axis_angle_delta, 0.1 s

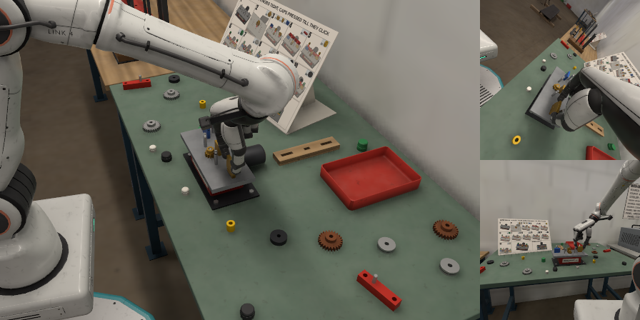R 512 91 113, 2 1 -100, -19 98 0, 18, tips 21 40 176, 21 95 178, 10 64 89, -15 61 79, -31 59 72. Base. Camera 358 -676 755, 17 75 -64, 98 -22 0

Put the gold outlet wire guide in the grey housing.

position: 0.0 0.1 -0.2; gripper: 0.3; thumb: 0.1 1.8 -0.5; index: 0.2 -1.6 -0.4; middle: 0.0 0.0 0.0; ring: 0.0 0.1 0.0; little: 0.1 0.0 0.0
base: 0.0 0.0 0.0
